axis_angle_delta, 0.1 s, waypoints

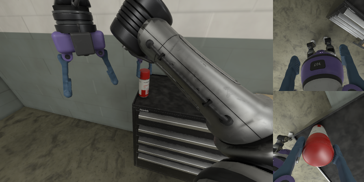R 576 -367 154, 0 0 -100, 0 -100 0, 66. L 372 -62 269, 0 0 -100, 0 -100 0, 100. Camera 117 -45 403, 72 -42 -56, -51 -86 0

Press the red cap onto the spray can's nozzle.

right position: 0.0 0.0 -0.1; rotation: -0.54 -0.71 0.46 0.1; gripper: 10.0
left position: 0.0 0.0 0.0
